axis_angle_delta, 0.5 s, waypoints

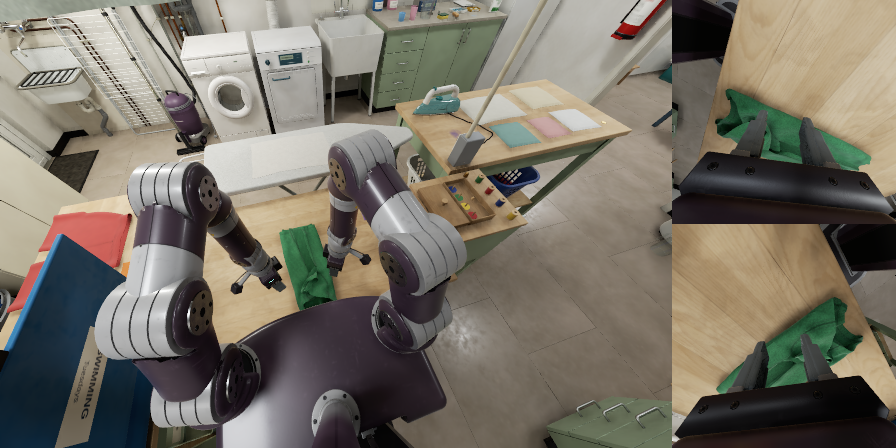R 308 -111 902, 0 8 -100, -86 50 4, 46. L 313 93 902, -5 -14 -99, 94 33 -9, 46. Base. Camera 10 -21 1639, 53 -16 -83, -29 -96 0

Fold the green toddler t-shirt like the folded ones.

right position: -0.1 0.0 0.1; rotation: -0.09 -0.80 -0.59 0.1
left position: -0.1 0.0 0.1; rotation: 0.02 -0.95 0.32 0.1
base: -4.3 -1.6 -0.4
